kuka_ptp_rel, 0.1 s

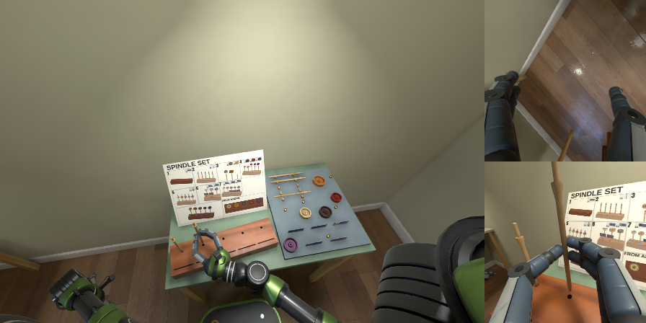R joints -46 -26 110 103 -25 -14, 381 100 970, 86 50 0, 50 -86 0, 3, tips 0 -10 145, 12 9 146, -12 10 146. L joints 54 3 75 -6 -92 -14, 322 558 681, 30 29 -91, -71 -57 -42, 126, tips 0 75 145, 12 -74 147, -12 -74 147. Torso joints 654. Base. Head -9 49. Camera 109 -10 1657, 65 -10 -75, -15 -99 0

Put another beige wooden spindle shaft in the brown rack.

R: GRIP(0.0)
